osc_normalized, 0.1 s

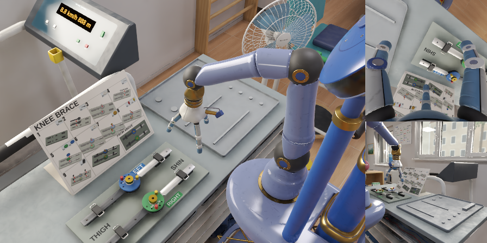R 390 102 190, 1 1 -100, 3 100 1, 142, tips 0 -83 147, 71 41 147, -71 41 147. Base. Camera -133 784 1138, 44 -53 -72, -76 -65 1

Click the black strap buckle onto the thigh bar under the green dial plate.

[0.003, -0.067, 0.013, 0.000, 0.000, 0.000, -1.00, 0.000, 0.000, 0.000, 0.000, 0.000, 0.000, 0.000, 0.000, 0.000, 0.000, 0.000, 0.000]
